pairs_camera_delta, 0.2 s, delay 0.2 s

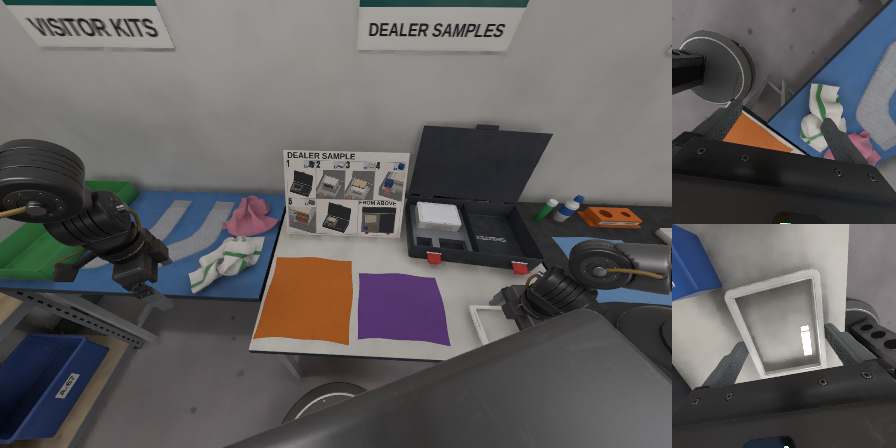R 454 270 612, 0 66 75, -3 75 -66, 107. L -381 128 507, 0 67 75, -45 -67 59, 110. Base. Head -17 48. Camera 666, 0 -67 -75

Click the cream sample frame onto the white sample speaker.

R: position x=-8 y=-69 z=-14 grip=-9 | L: position x=+0 y=+0 z=+0 | base forward=+0 left=+0 turn_left=+0.0 | head pan=+0.1 tilt=+0.0
